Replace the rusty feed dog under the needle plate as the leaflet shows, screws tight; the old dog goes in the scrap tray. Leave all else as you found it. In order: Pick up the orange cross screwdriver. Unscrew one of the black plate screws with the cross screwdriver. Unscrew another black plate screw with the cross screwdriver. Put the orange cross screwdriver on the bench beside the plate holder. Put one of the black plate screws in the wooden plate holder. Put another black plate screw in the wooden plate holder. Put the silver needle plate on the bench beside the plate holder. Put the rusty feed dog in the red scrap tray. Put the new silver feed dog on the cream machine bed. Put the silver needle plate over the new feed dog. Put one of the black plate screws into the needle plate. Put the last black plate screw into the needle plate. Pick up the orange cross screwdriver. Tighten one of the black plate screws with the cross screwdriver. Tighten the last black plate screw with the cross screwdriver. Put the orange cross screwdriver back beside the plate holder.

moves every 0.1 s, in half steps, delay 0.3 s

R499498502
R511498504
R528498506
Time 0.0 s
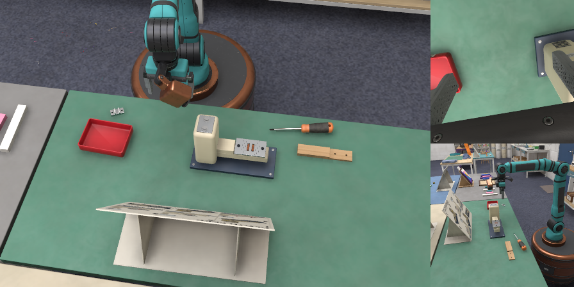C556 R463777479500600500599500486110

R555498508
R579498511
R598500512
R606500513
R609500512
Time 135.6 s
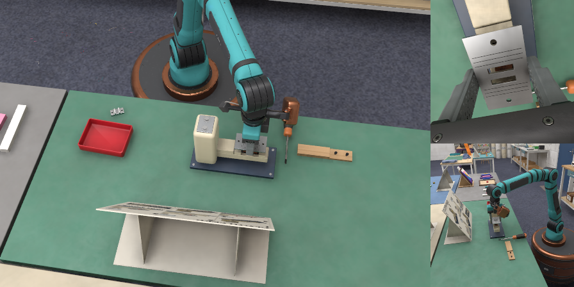C556 R521800448499600500515500599056

R599496504
R604498503
R600506506
R598514512
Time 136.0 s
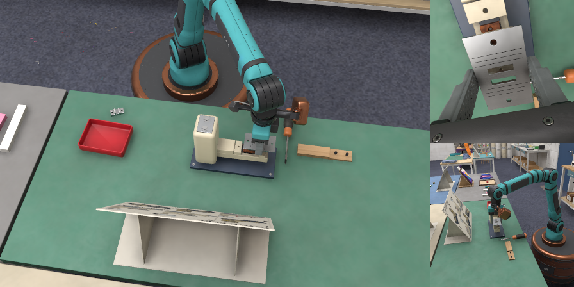C556 R532800448499600500515500599056

R593526521
R591536526
R589542532
R586546533
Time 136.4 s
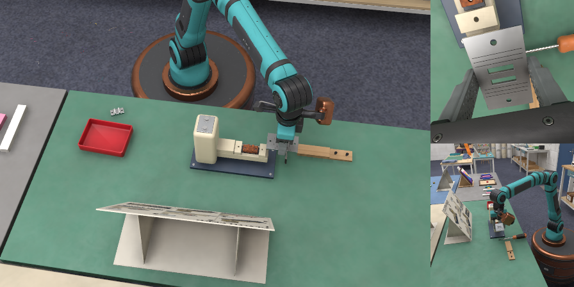C556 R547801449499600500515500599056

R578554530
R567558526
R545558517
R526552510
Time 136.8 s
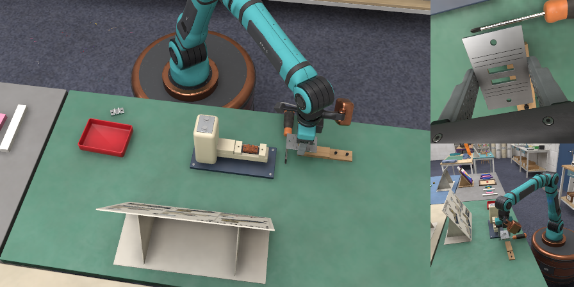C556 R563810454499600500515500599056

R509536504
R502522501
R499512502
R499506502
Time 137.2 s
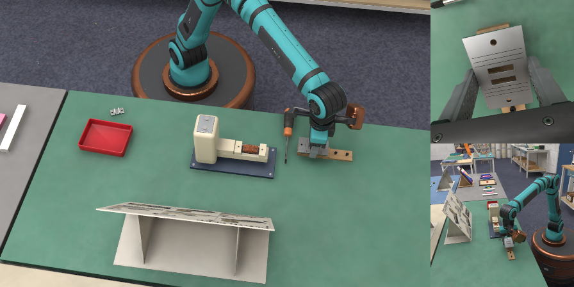C556 R571819456499600500515500599056

hold
hold
R499498502501500498515
hold
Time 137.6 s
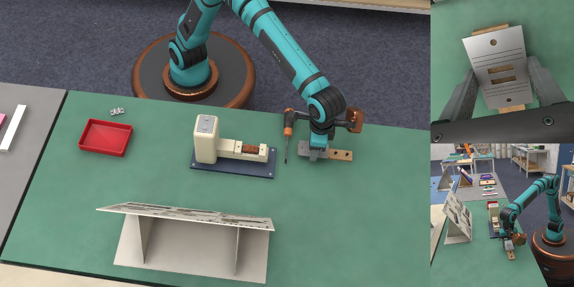C556 R571822456499600500515500599056

R497498501
hold
hold
hold
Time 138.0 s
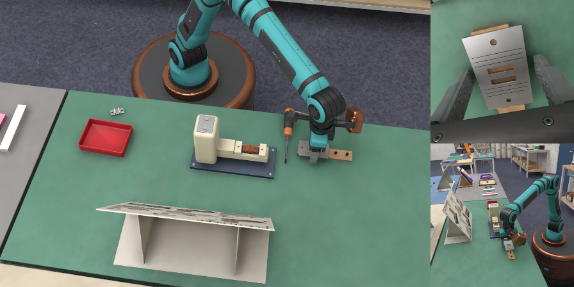C556 R571822456500600500515500599071

R499480502
R496462500500500500495
R474442496
R446434490
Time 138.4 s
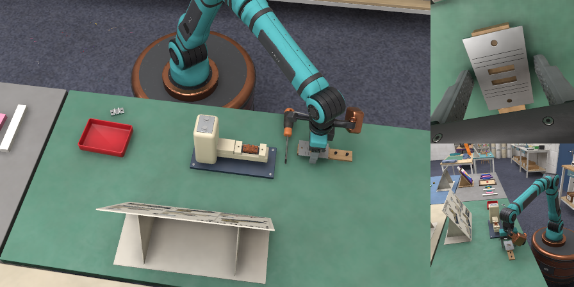C556 R571822456500600501515499599071

R422430485500500500495
R414428484
R412430483499500502496
R410434483
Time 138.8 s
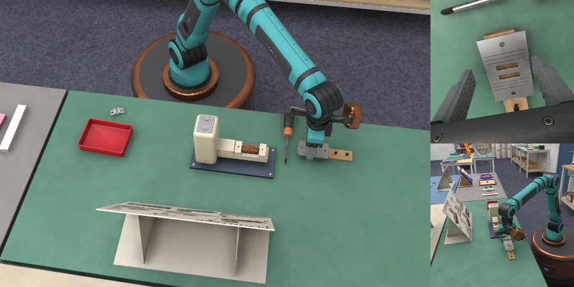C556 R567814455500600501515499599061

R408444484499500502495
R402456486
R397474489500500500496
R393484489
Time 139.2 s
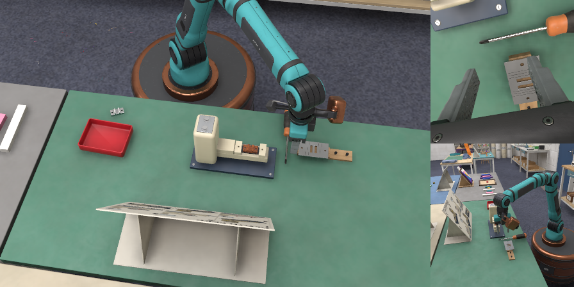C556 R552803452500600500515500599051

R391490488500500500496
R393494489
R414508495
R438520500
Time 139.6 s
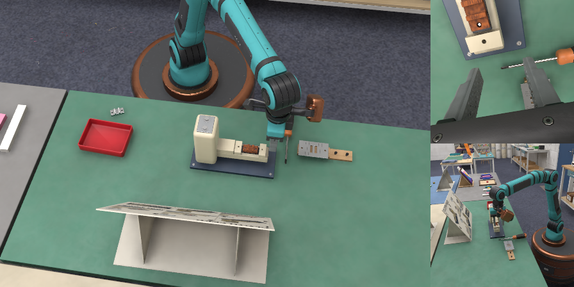C556 R536799449500600500515500599044

R466520504
hold
hold
hold
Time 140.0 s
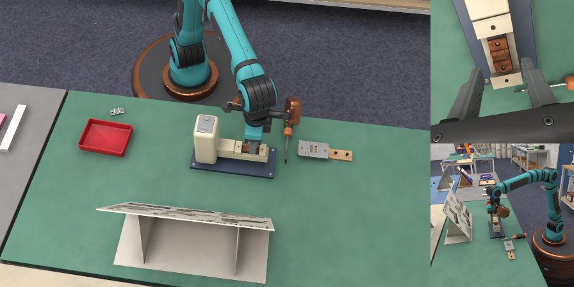C556 R522802448500600501515499599044

hold
R497506503498502499496
R495514502
R495520502500500500496
R497520501
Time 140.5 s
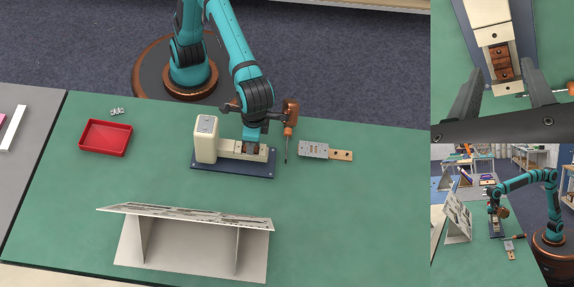C556 R521802448500600500515500599039

R497518501500500500497
R499514502
hold
hold
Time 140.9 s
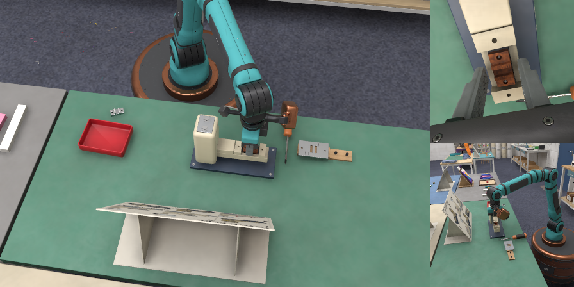C556 R521806448500600501515500599032

hold
R497498503500500500494
hold
R497498503500500500494
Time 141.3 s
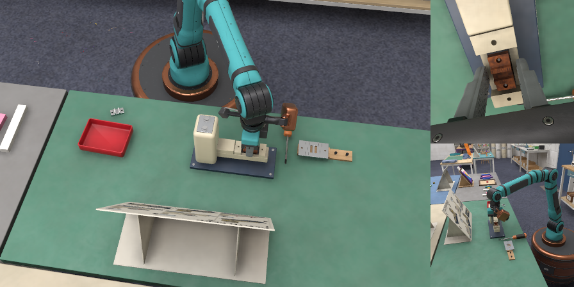C556 R521807448500600500516500599032

hold
R499496502500500500494
hold
hold
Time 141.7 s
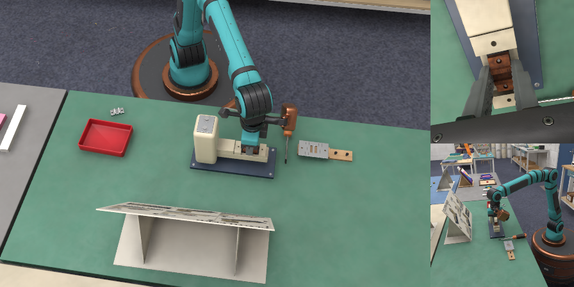C556 R521807449500600500516500599022

hold
R497494501
R497490503
R497486503
R499484504
R499480502
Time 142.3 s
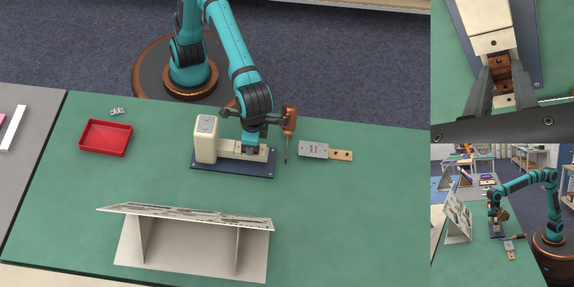C556 R521807449500600500516500599021

R499476502
R499470502
R499466502
R499472504
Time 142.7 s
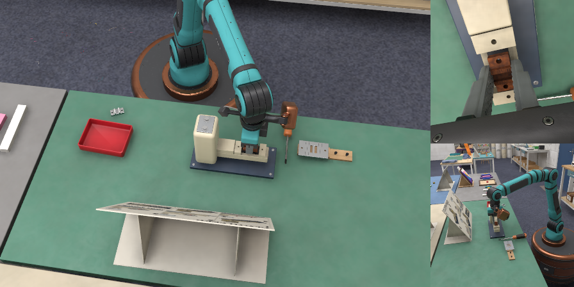C556 R521805449500600500516500599021

hold
hold
hold
hold
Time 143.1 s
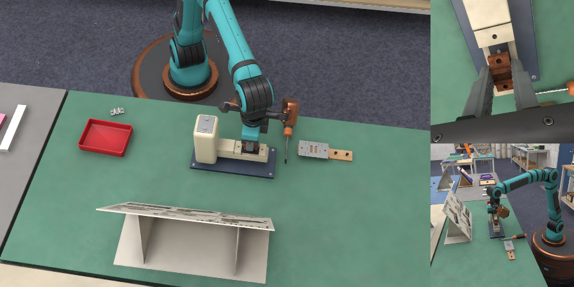C556 R521801449500600500516500599021

R499492519
R499488540
R500480573
R500474596
R495474609
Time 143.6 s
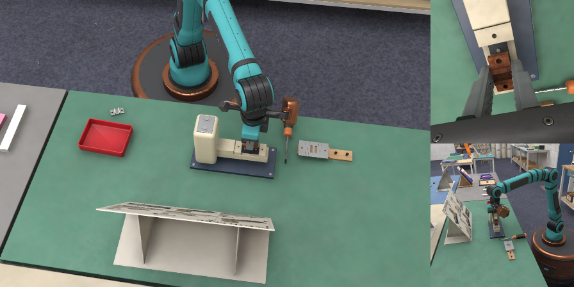C556 R521800449500600500516500599021

R483476611
R463482603
R440484595
R422488581500498500500
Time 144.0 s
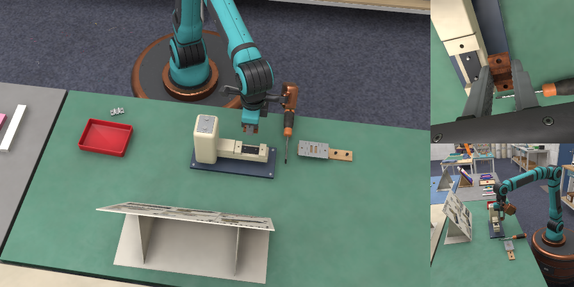C556 R521797465500600500516500599021

R408490567
R398494549500496500500
R388498534502494501500
R382500523502492501500
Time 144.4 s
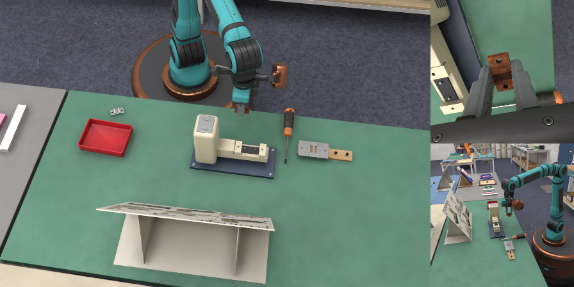C556 R513795478500600500515500599021

R381498521500492500500
R380498518499492502500
R380498516499492502500
R380500516
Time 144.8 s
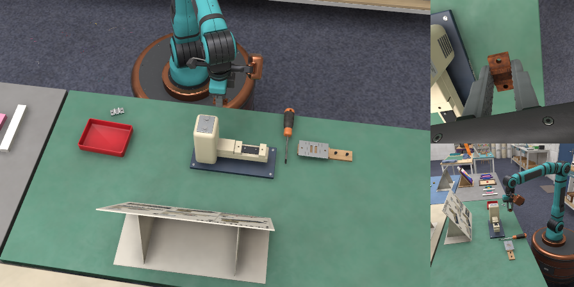C556 R496795485500600500512500599021

R380502516499492502500
R379504507499492502500
R379504497499492502500
R380508484501492503500
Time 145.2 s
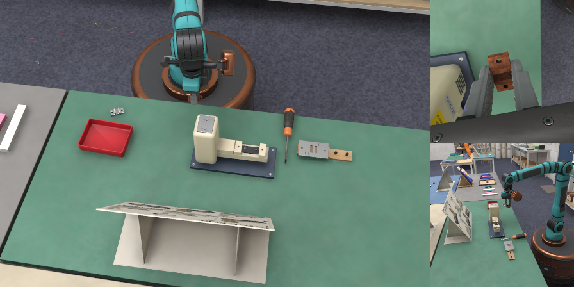C556 R477795488500600500508500600021

R383510477501492503500
R383512475501490503500
R384512473500490500500
R385516471
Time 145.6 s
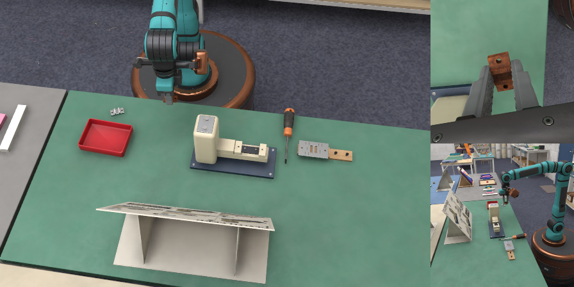C556 R457796488500600500503500600021

R388522468499494502500
R391532465
R395538462
R397542461
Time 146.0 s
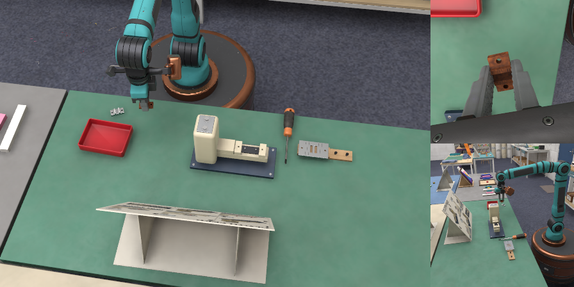C556 R436799483501600500498500600021

R399544461
R412558466
R430568471
R454572480
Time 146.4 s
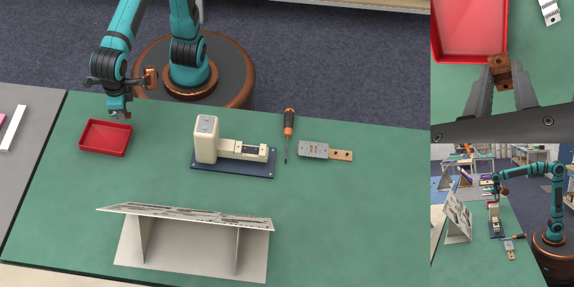C556 R421805477500600500496500600021

R473564487
R489546496
R496530499
R500516500
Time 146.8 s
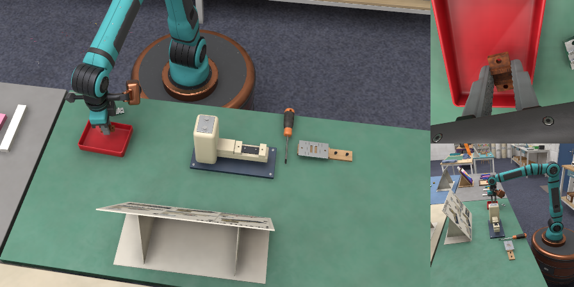C556 R407817472500600500496500600021

R502508501
hold
R502500501
hold
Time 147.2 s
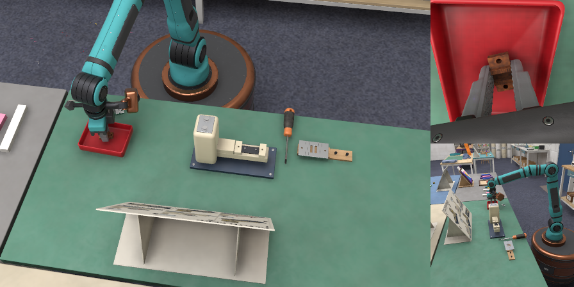C556 R406822472499600500496500600021

hold
hold
hold
R504496501
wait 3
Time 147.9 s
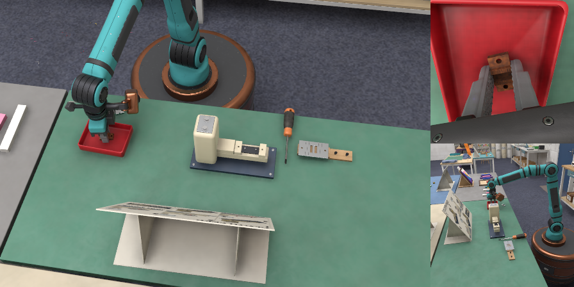C556 R406823471499600500496500600021

hold
R501498503500500500518
hold
hold
hold
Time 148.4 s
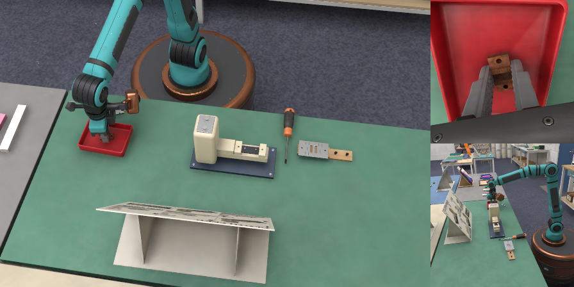C556 R407823471499600500496500600021

R502498501
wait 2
R501484503
R501468503
R501446503
R502434505
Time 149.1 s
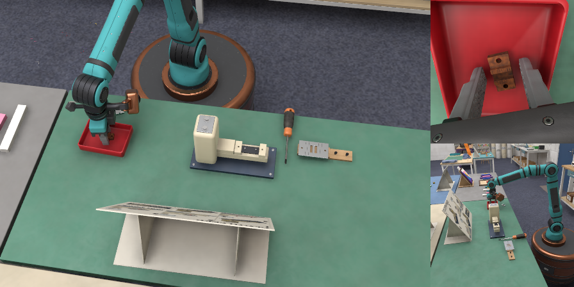C556 R407823471500600500496500600039

R508442524500494500500
R512460547500486500503
R515480568500480500500
R517490579500476500500
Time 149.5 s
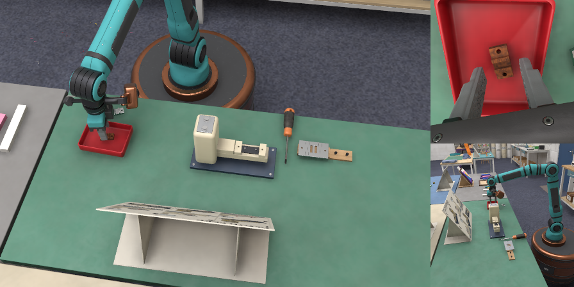C556 R407815472500600500496500600039

R518496582500476500500
R518500582500476500500
R518514575500482500500
R515528568500488500500
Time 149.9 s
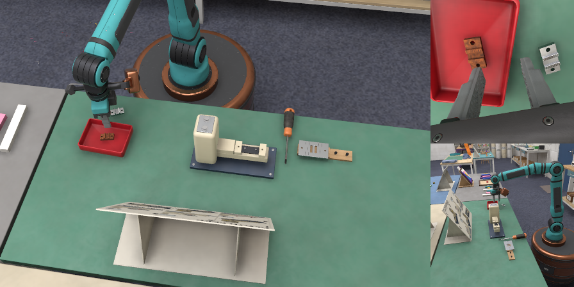C556 R409812484500600500484500599042

R510538553
R507536539
R504524523
hold
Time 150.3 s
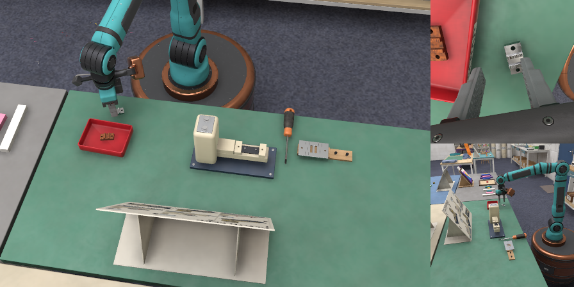C556 R412814494500600500475500597042

hold
hold
R500506500500498500497
R499512497500496500494
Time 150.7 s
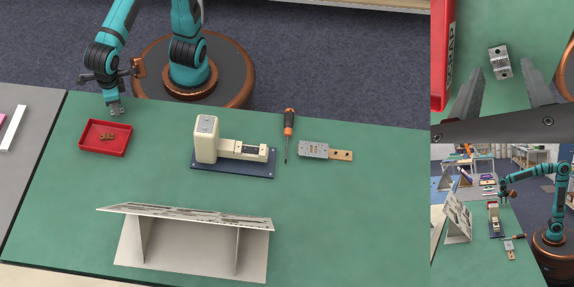C556 R412819498500600500475500597042

R499520497500496500495
R498520499500498500496
R499518502
R501514503
hold
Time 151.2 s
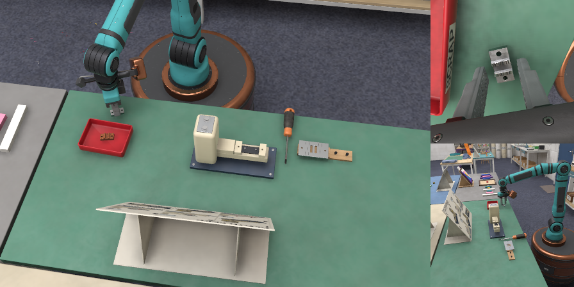C556 R412820497500600500474500596035

R502504501
hold
R500498500500500500494
hold
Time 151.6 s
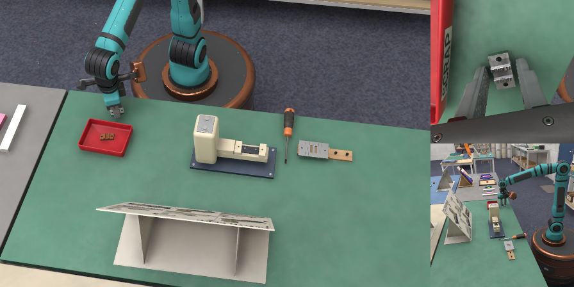C556 R412823497500600500473500596032

hold
R501498503500500500494
hold
R501498503500500500494
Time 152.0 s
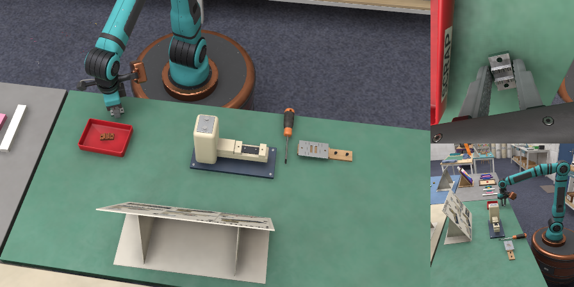C556 R412824497500600500473500596026

hold
hold
hold
hold
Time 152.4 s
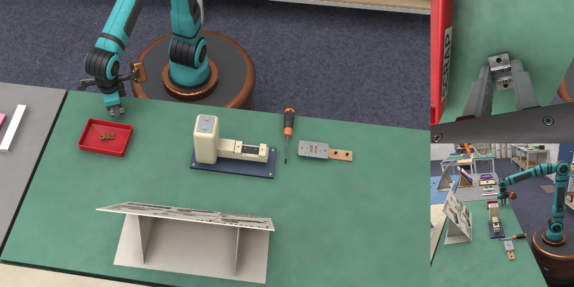C556 R412823497500600500473500596021

R504480501
R508460501
R524438499500502500500
R544426497500506500500
R569432494500512500500
R591444492500516500500
R603454488500520500500
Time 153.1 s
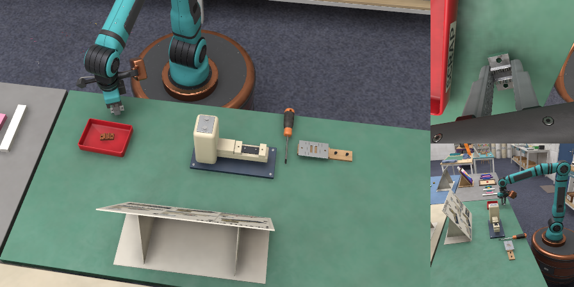C556 R413819497500600500474500596021

R608458488498520499500
R609458488498522499500
R609460488499522497500
R610460486499522497500
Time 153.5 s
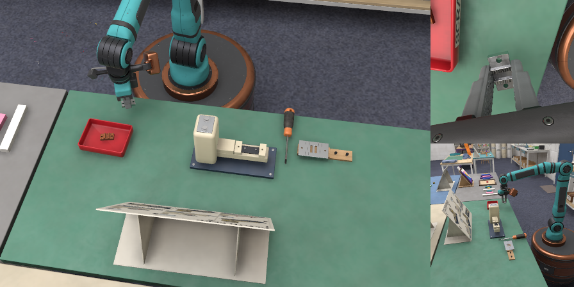C556 R428808495499600501483499599021

R611462485501520498500
R613470485501516498500
R613478483500514500500
R613486483498510499500
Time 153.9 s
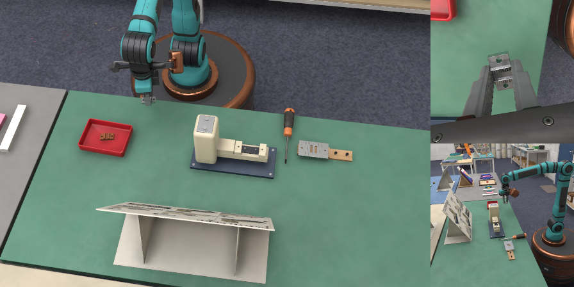C556 R443803493499600500494500600021

R616488482498510499500
R616488482499508497500
R616486482501508498500
R616488482501508498500
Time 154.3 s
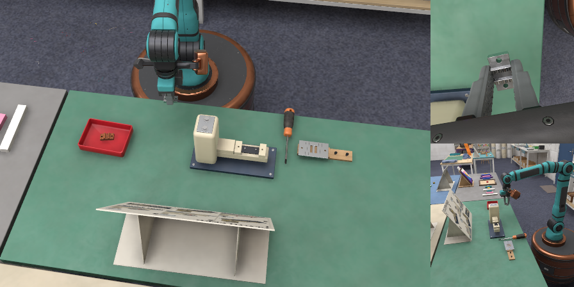C556 R464799490499600500503500600021

R616490482501508498500
R616490482499508497500
R615488484499510497500
R617488485499510497500
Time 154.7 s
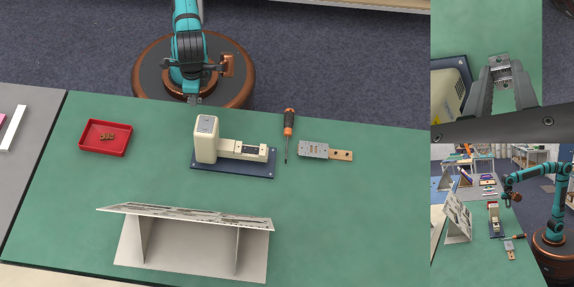C556 R481797487499600500508500600021

R614490482500508500500
R605494465
R594500444
R582506424499502497500
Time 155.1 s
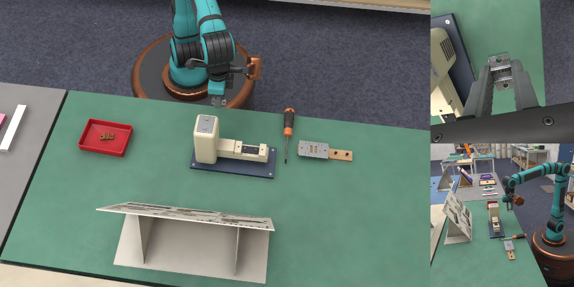C556 R502795483499600500514500599021

R571508416
R547510406
R522512397
R503516392
